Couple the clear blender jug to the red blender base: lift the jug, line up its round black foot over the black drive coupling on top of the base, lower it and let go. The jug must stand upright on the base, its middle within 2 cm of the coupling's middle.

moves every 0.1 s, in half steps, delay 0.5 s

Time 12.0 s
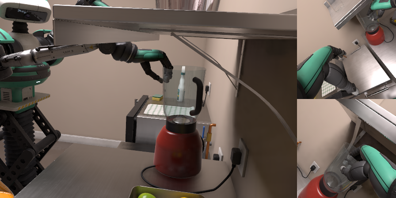C514 R513534459549585519579447530000t520541622i521561624m504551624r488550620l474558609e389527429 L456503520499600500401499516096t515512623i521394624m504394625r487393622l472396602e414471607

R496488499512500469500t499483501i500514501m500520501r500522500l500515500
R494490497512500469500i500507500m500515500r500517500
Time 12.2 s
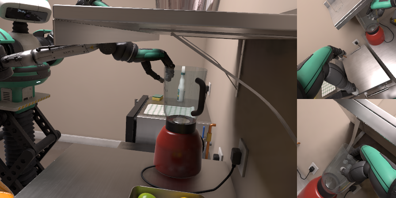C514 R513533459552583520578445530008t519537623i521564624m504555624r487554619l474561609e390527429 L456503519499600500401499516096t515512623i521394624m504394625r487393622l472396602e414471607

R493492499512500469500t500494500i500501500
R487496496512500469500i500497500m500503500l500503499
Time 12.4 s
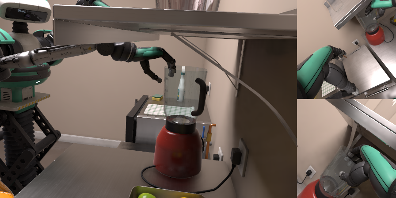C514 R513531459557579522574439529035t516523624i521579625m504566624r488565621l472573609e388528428 L456503520499600500401499516096t515512623i521394624m504394625r487393622l472396602e414471607

R483498494512500469500i500496500
R472500488512500472500i500496500
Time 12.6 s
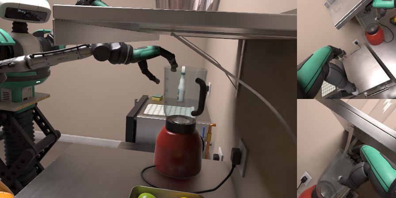C514 R513529459563574524569432527053t515515624i521589625m504576625r487574622l473581610e386531427 L456503520499600500401500516096t515512623i521394624m504394625r487393622l472396602e414471607

R459502484509500477500
R442500478504500487500
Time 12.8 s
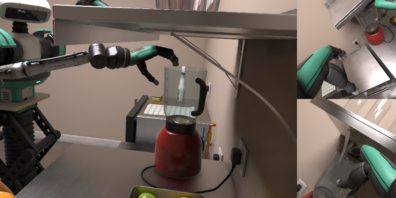C514 R513528459572563528559422523073t515504625i521596625m504589625r487589622l473590609e384534426 L456503519499600500401499516096t515512623i521394624m504394625r487393622l472396602e414471607

R430498474e432514479
R420496469e421498474
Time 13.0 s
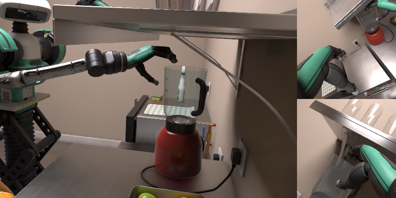C514 R512527458579553531550415520074t515503625i521594625m504591625r487591622l473592608e382540426 L456503520499600500401499516096t515512623i521394624m504394625r487393622l472396602e414471607

R417498472e420498478
R430500479500498500500e432500485
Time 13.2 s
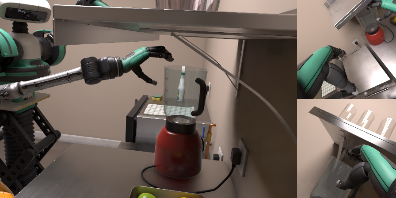C514 R509526457584544532541410516073t515503625i521591625m504591625r487591622l473593608e380549428 L456503520499600500401499516096t515512623i521394624m504394625r487393622l472396602e414471607

R449502485
R473500493
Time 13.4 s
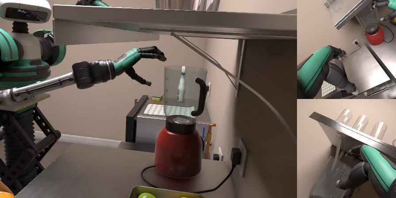C514 R503526454586540532538409515073t515503625i521591625m504591625r487591622l473593608e375555428 L456503520499600500401499516096t515512623i521394624m504394625r487393622l472396602e414471607

hold
hold
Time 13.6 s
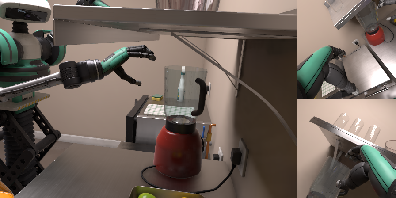C514 R496526451586540532538408514073t515503625i521591625m504591625r487591622l473593608e367554425 L456503520499600500401499516096t515512623i521394624m504394625r487393622l472396602e414471607

hold
hold
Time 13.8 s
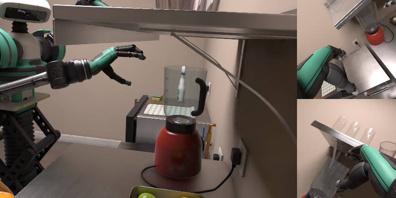C514 R487526448586540532537408514073t515503625i521591625m504591625r487591622l473593608e359554423 L456503519499600500401499516096t515512623i521394624m504394625r487393622l472396602e414471607

hold
hold
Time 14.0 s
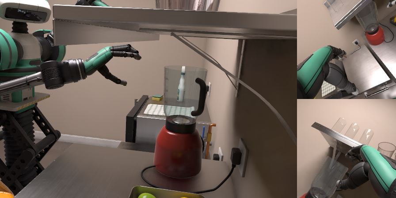C514 R485526448586540533537408514073t515503625i521591625m504591625r487591622l473593608e356555423 L456503520499600500401499516096t515512623i521394624m504394625r487393622l472396602e414471607

hold
hold
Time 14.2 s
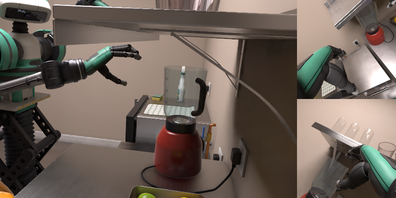C514 R485526448585540533537408515073t515503625i521591625m504591625r487591622l473593608e356555423 L456503520499600500401499516096t515512623i521394624m504394625r487393622l472396602e414471607

hold
hold
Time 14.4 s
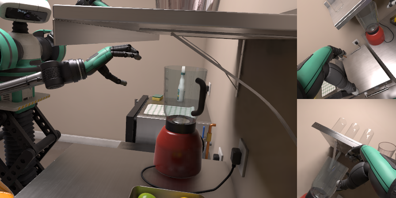C514 R485526448585540533538408515073t515503625i521591625m504591625r487591622l473593608e356554423 L456503520499600500401499516096t515512623i521394624m504394625r487393622l472396602e414471607

hold
hold
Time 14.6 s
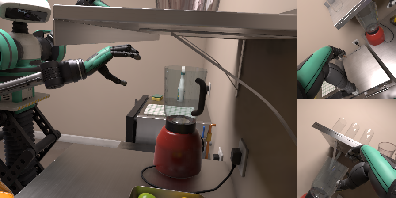C514 R485526448585540533538408515073t515503625i521591625m504591625r487591622l473593608e356554423 L456503520499600500401499516096t515512623i521394624m504394625r487393622l472396602e414471607

hold
hold
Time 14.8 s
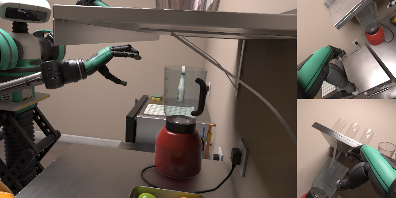C514 R485526448585540533538408515073t515503625i521591625m504591625r487591622l473593608e356554423 L456503520499600500401499516096t515512623i521394624m504394625r487393622l472396602e414471607

done
